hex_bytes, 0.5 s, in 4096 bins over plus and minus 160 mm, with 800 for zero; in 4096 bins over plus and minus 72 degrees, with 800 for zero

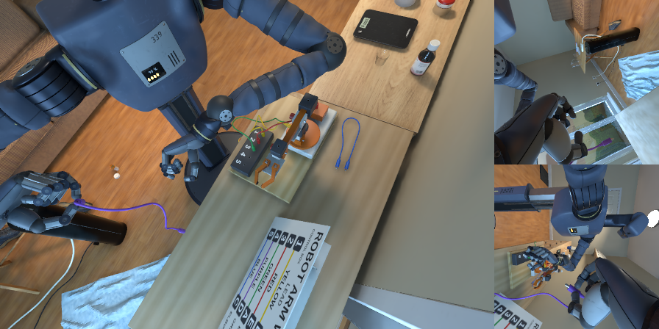R -353 389 111, 79 62 3, 6 -13 99, 1, tips 18 34 107, 18 55 109, 7 45 62, -10 43 56, -22 41 51. L -283 617 216, -18 42 -89, 98 0 -20, 14, tips 17 -26 106, 17 -68 108, 6 -43 74, -10 -41 66, -21 -39 60. Base. Camera 869, -15 91 38, 99 16 0

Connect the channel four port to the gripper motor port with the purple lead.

73F7F071184F7B474AFFF8007E080D7FB81A813800800800800800800800800800800800800800800800D9A800800800800800800800800800800800800800800800800800800
